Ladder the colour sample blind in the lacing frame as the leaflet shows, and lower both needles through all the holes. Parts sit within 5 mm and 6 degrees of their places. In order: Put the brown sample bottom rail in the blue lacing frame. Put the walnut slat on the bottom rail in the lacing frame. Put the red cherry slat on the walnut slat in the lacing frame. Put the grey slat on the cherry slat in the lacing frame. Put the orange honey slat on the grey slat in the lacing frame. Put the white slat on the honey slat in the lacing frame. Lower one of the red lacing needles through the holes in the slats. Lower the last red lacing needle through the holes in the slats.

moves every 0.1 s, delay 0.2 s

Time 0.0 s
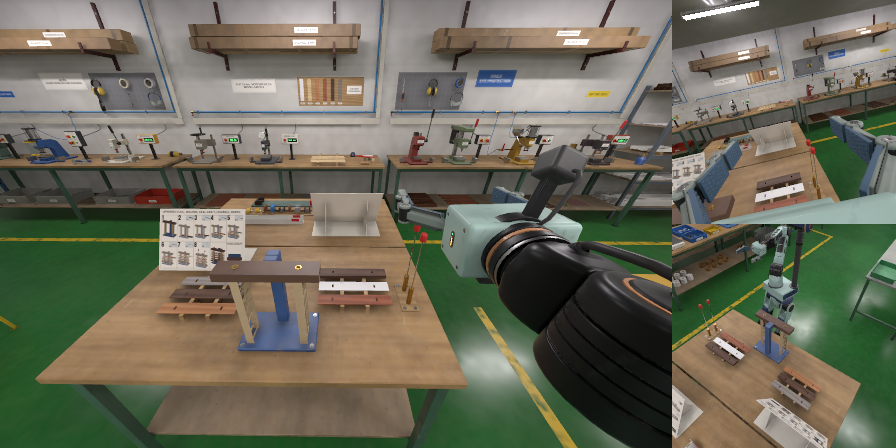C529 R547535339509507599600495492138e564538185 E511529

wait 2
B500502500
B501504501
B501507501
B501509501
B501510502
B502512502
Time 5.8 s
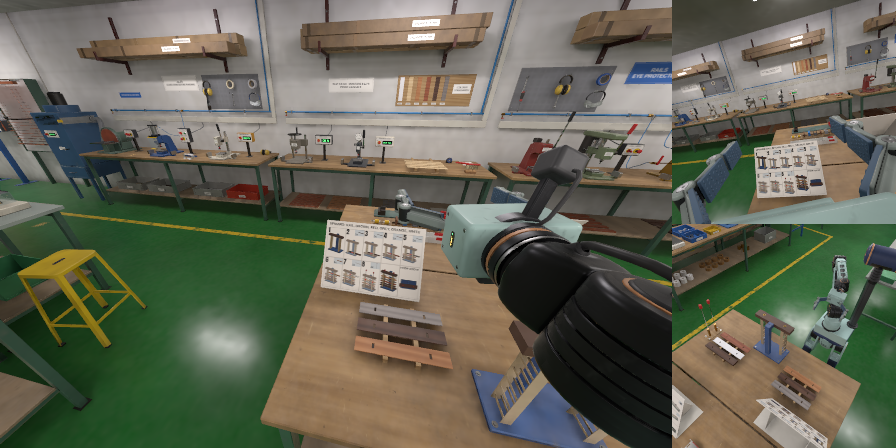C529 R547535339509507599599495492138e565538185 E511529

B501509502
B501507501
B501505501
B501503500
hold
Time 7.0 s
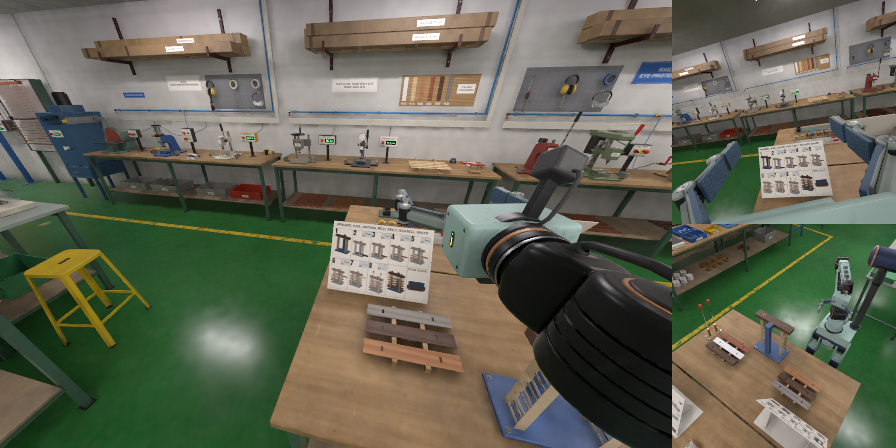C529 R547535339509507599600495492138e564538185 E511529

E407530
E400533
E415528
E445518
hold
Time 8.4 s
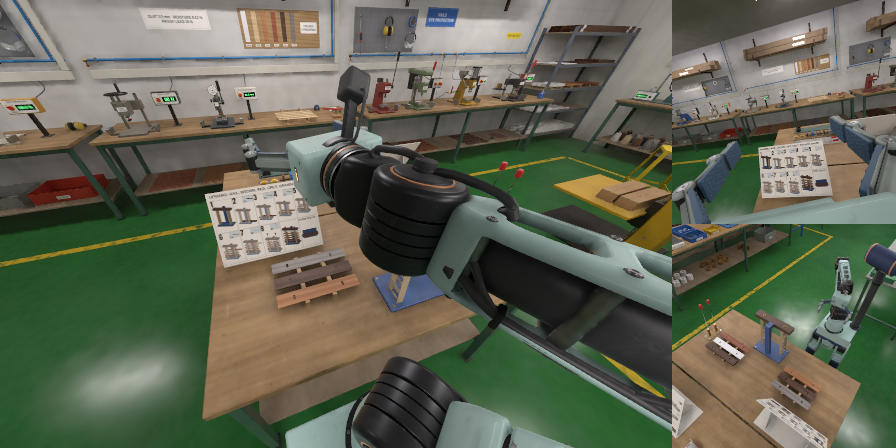C539 R484532349456507590590495544138e578535225 E480539

R500504508496501501500
R500505511495502502500
R500507514494503502500
R500509516493504502500
R500511518492505502500
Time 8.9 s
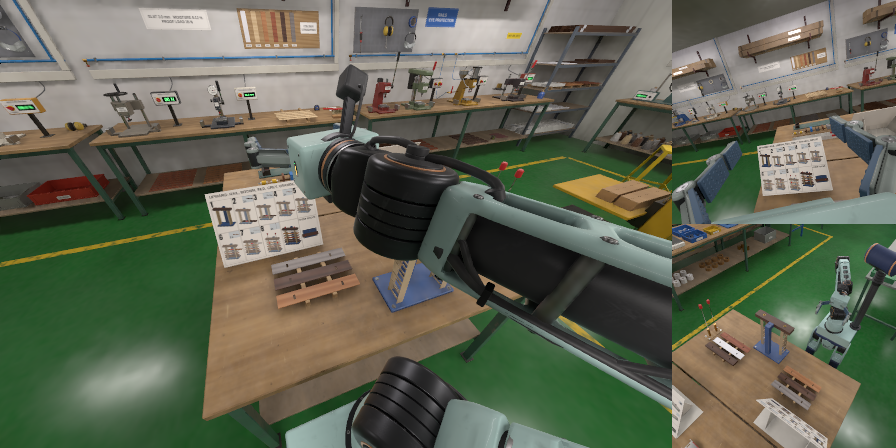C539 R484533352458511590591499542138e575531227 E480539

R501513521492506503500
R501516523491507503500
R502517525490507503500
R503520527489508503500
R504522528488509503500
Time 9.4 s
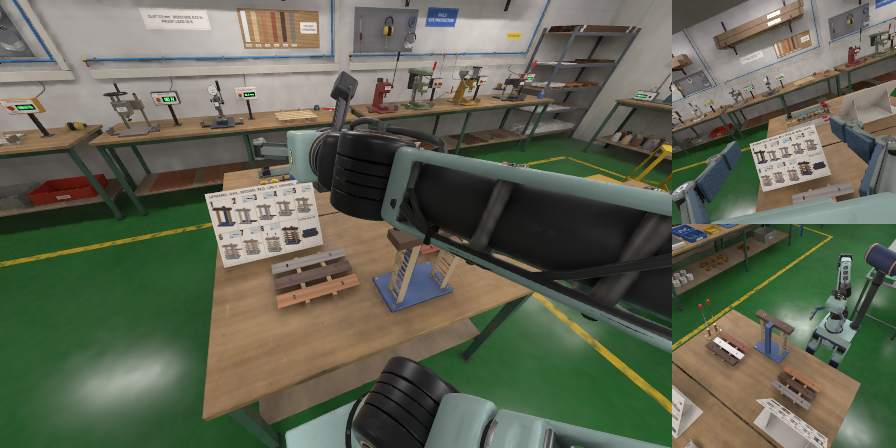C539 R485540363467523591594509532138e567522234 E480539

R505524528488511502500
R507527529489512502500
R507530530489512503500
R509532530488513503500
R511533529489514502500
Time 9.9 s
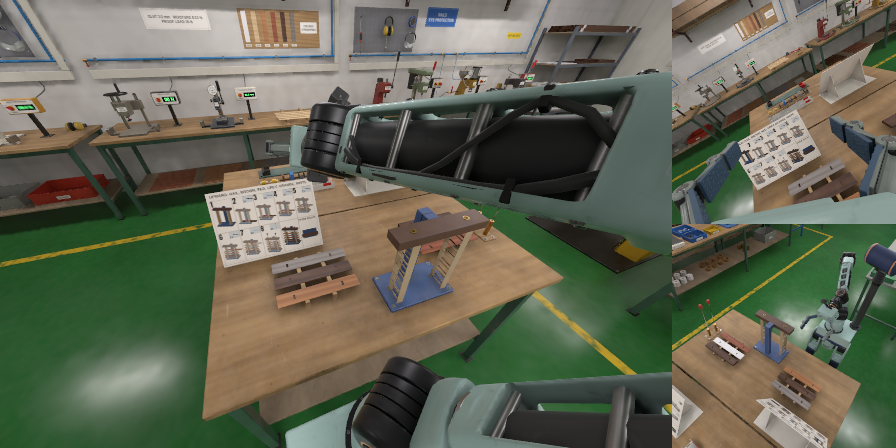C539 R487553379482542589598519511138e552510247 E480539

R512535527490515501500
R513536526490515500500
R515537526491516500500
R516537524492516500500
R517537522492516500500
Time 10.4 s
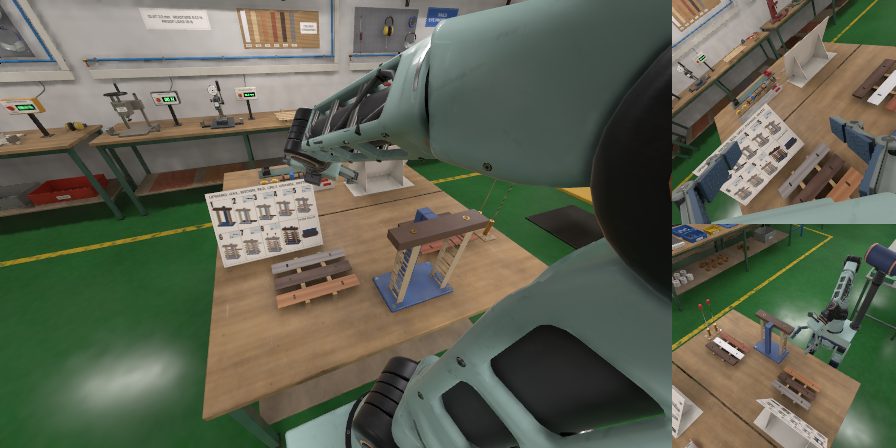C539 R493572395503560580595522480138e531503265 E480539

R519537521493517499500
R518537519494516498500e459511536
R519537517495516497500e458514535
R518535515497516497500e461518533
R520534514497515497500e464521533
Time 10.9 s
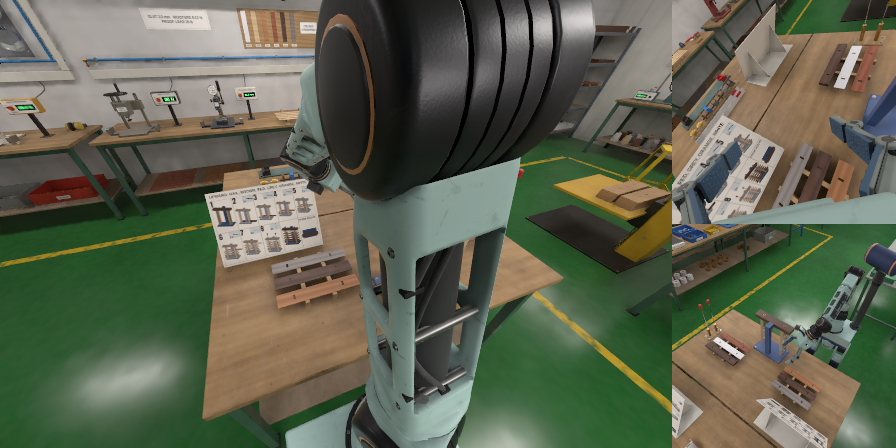C539 R504592407528571565584515448138e509506286 E480539

R519533513497514496500e466523531
R519533511498514496500e467526530
R517532509499513496500e469528528
R516529508500512495500e472528525
R516527507501511495500e474530523
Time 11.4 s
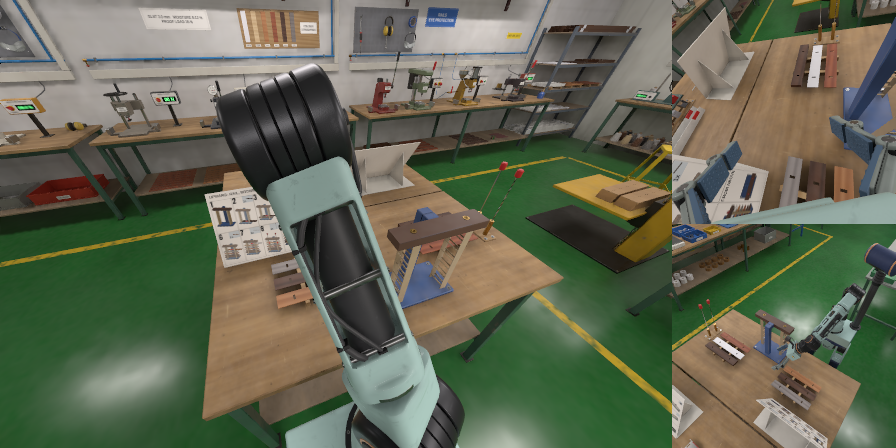C539 R514611414549572549566506425138e489518304 E480539

R515527507501510495500e476531521
R514525505500509496500e479530519
R513523504501508496500e482529517
R512522504501507496500e484529515
R511520503501506496500e485528513
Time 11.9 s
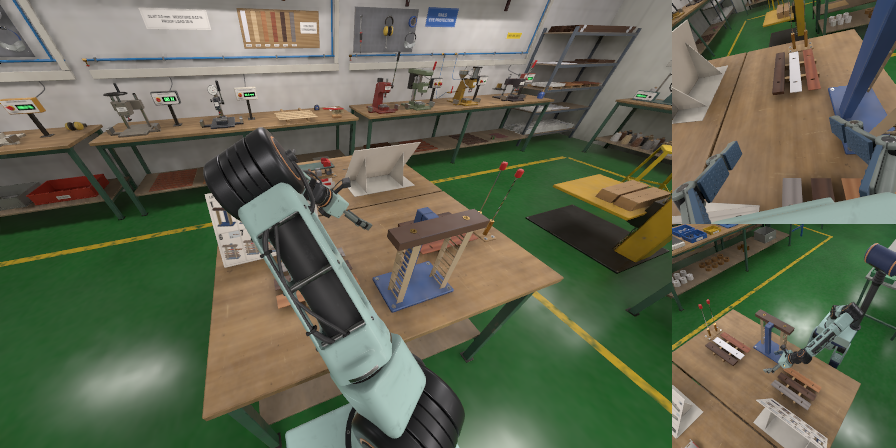C539 R524628419566566536547501412138e474538319 E480539

R509518503501505496500e488526511
R508516502501505496500e491523510
R507515502501504497500e491522508
R506513502501503498500e492518506
R505511501501502498500e494515505
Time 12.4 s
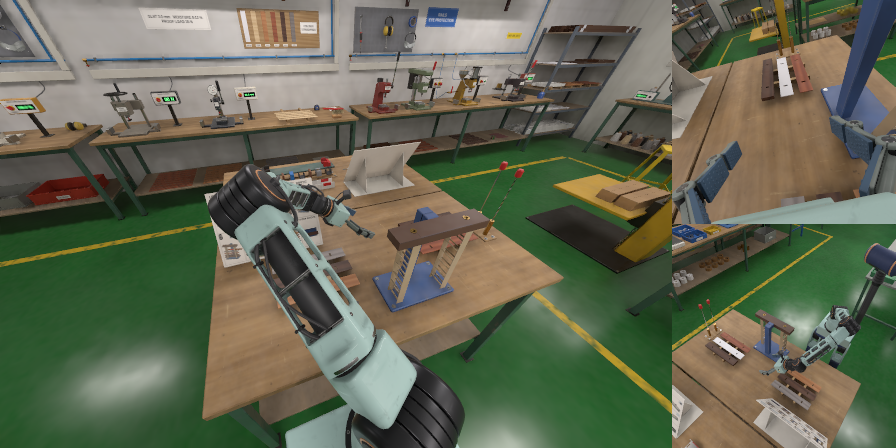C539 R529637420574561529537500407138e468550324 E480539

R504509501501502498500e496512503
R503506500e496510502
R502504500500501499500e498506502
R501502500
hold
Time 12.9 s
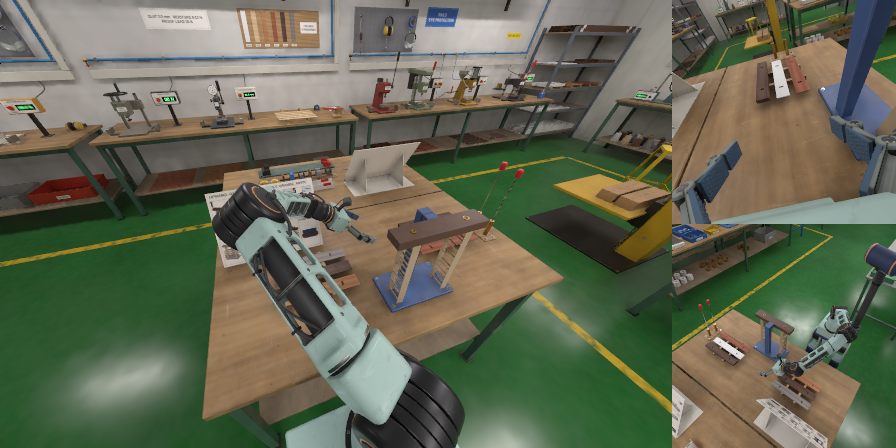C539 R531643421577558527533500406138e465558327 E480539

hold
hold
R503501502500500500460
R507503506500500500460
R514506511500500500460
R521508516500500500460
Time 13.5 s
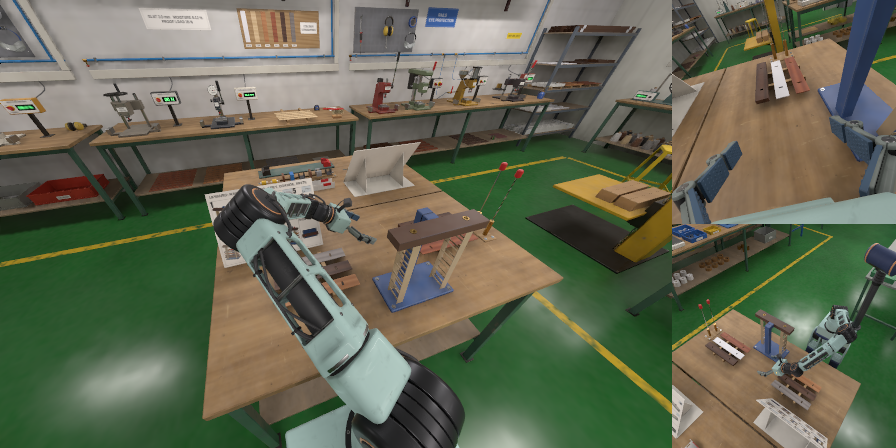C539 R532644421577557527533500406136e466559328 E480539

R529510522500500500460
R534512526501500500461
R536514528
R537514529
R537514529500499501500
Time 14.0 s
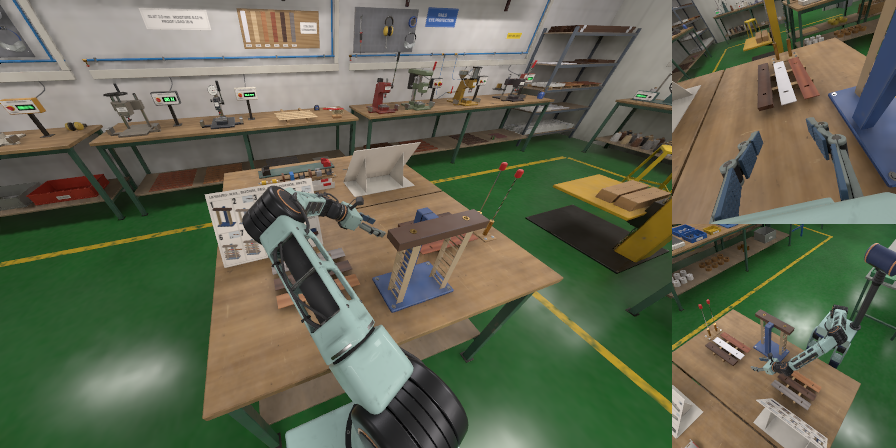C539 R545649431578557526532500405070e474566338 E480539

R538514529
R537513529
R535513527
R530511523
R524508519
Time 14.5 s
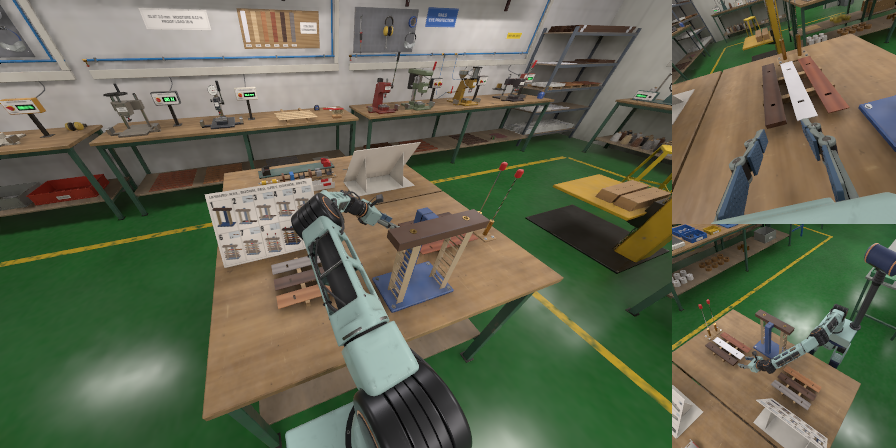C539 R566656447578558525532499405060e493578351 E480539

R516506514
R509504508
R504501504
hold
hold
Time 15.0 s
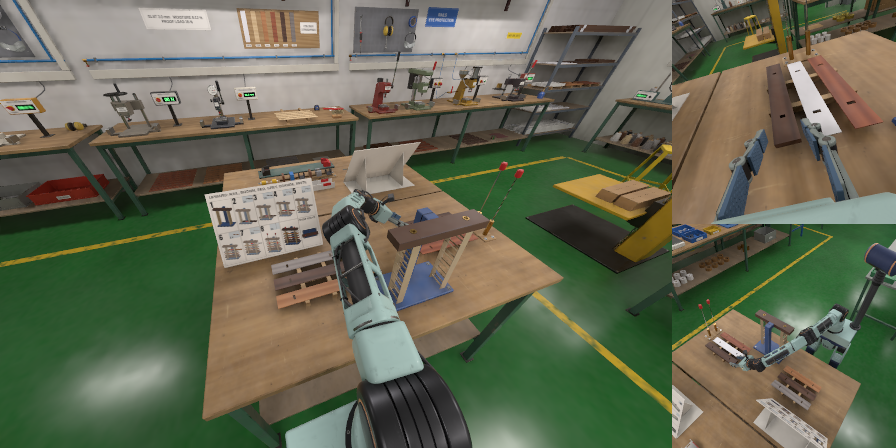C539 R577661455577558526532500405060e508589356 E480539

hold
R502503501
R505507501
R509513502
R510515503
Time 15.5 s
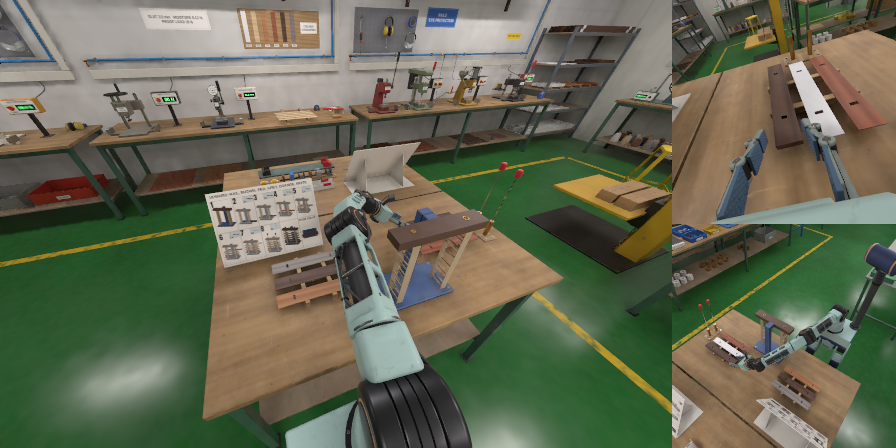C539 R578662456577558527533500405060e509590357 E480539

R509516503
R507514502
R504512501
R503509502
R502506501
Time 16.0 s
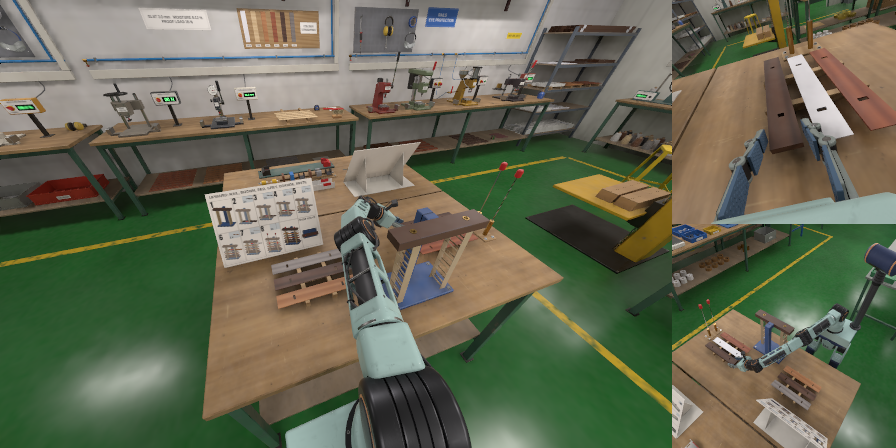C539 R583669457577558526532500405061e514598357 E480539

hold
hold
R500499500500500500481
R500500500
hold
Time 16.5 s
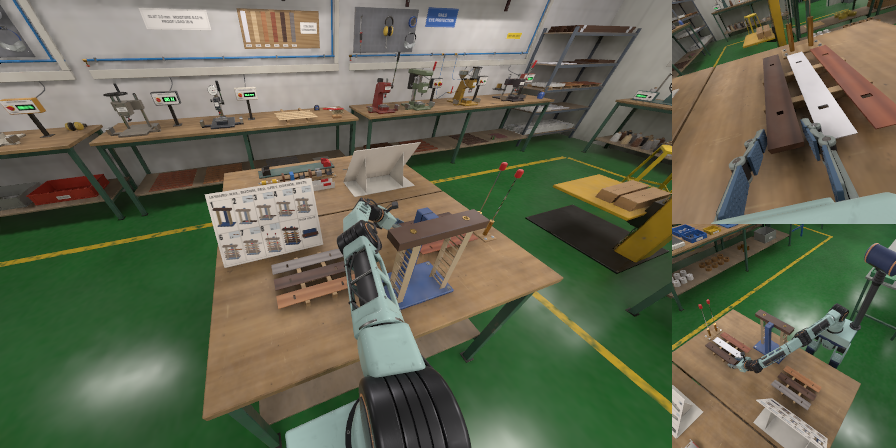C539 R583671458577558527533500405060e516601357 E480539

hold
hold
hold
R500500500
R500496500500500500490
R499492500
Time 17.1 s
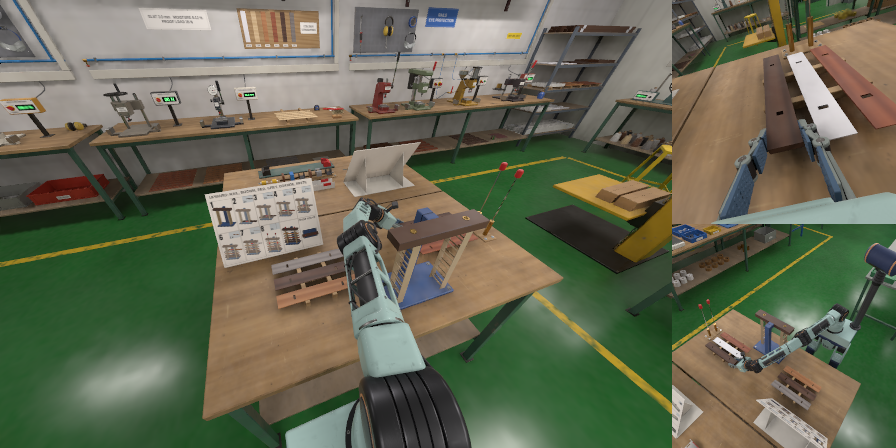C539 R583671458577558527533500405049e516601357 E480539

R498484500
R497480499
R498482499
R499488499
R500495500500500499500
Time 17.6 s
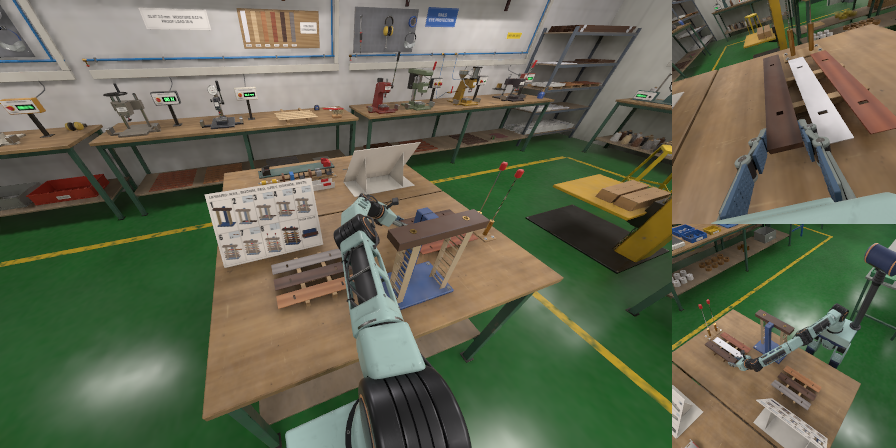C539 R582666457577558527533500406049e514595357 E480539

hold
hold
hold
R495499497
R489499494e482494497
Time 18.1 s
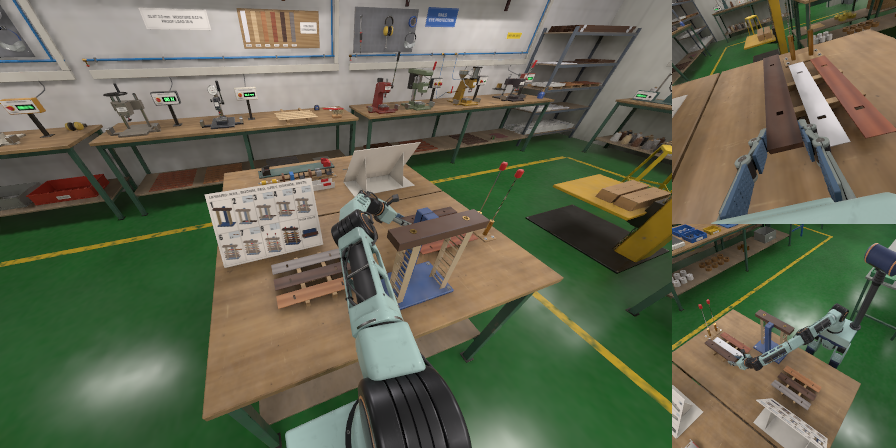C539 R582663457577558527533500405049e513593357 E480539

R480498488
R473498482
R464497476
R458498472
R455498470
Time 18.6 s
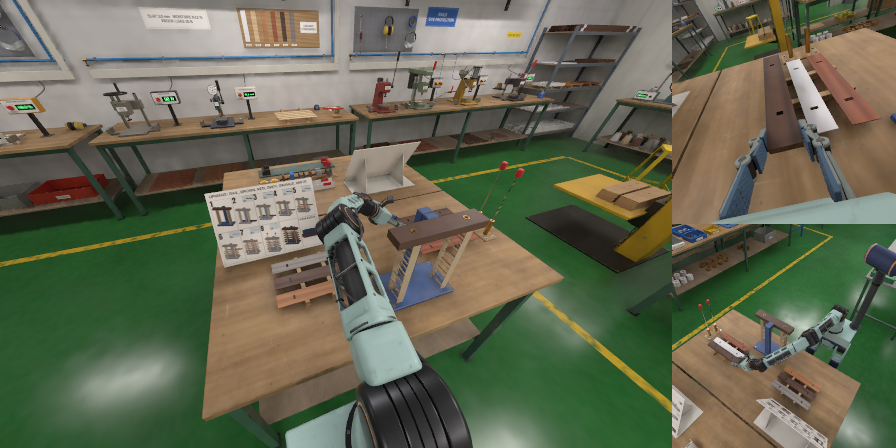C539 R574662452577558527533500406049e501586355 E480539

R455498470
R455497470
R455498470
R454498470e465491474
R454498470
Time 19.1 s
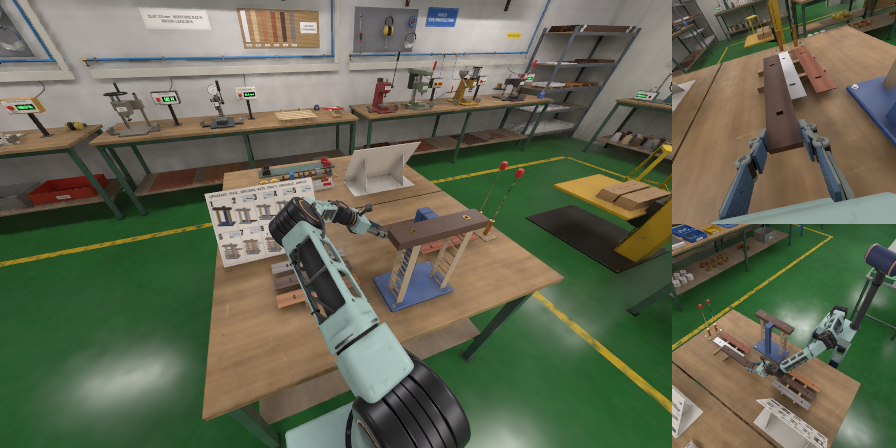C539 R550661436577557527533501406049e478575344 E480539

R454498470
R454498470
R454497470
R455498471
R454498471e479497472
